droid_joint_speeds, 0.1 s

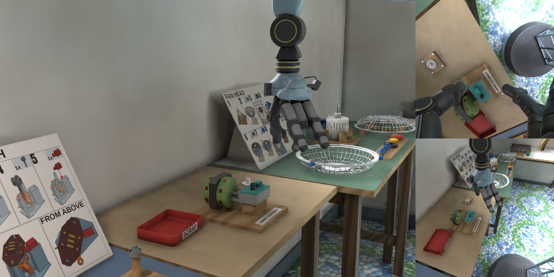R joints 35 58 -1 122 -50 -1 -131, 452 -285 200, 0 0 -100, -82 57 0, 67, tips 0 -47 176, 30 122 159, 0 43 178, -30 122 159. Torso joints 871. Camera -22 808 480, 54 -81 -23, -84 -55 -2

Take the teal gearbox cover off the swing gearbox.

[-0.31, 0.10, -0.15, -0.05, -0.18, -0.11, -0.16, 0.69, 0.000, 0.034, 0.000, 0.000, 0.000, 0.000, 0.000, -0.037, 0.000, 0.000, 0.000, 0.000, 0.000]
